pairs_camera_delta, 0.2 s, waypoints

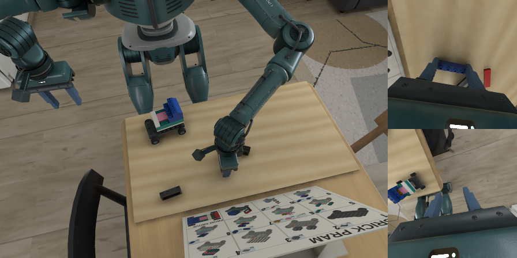R -345 -74 653, 4 51 86, -99 16 -4, 50. L 96 111 770, 5 51 86, -11 -85 51, 62. Base. Camera 752, -4 -50 -86

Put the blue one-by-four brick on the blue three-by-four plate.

L: position x=-3 y=-10 z=-16 grip=-12 | base forward=+0 left=+0 turn_left=+0.0
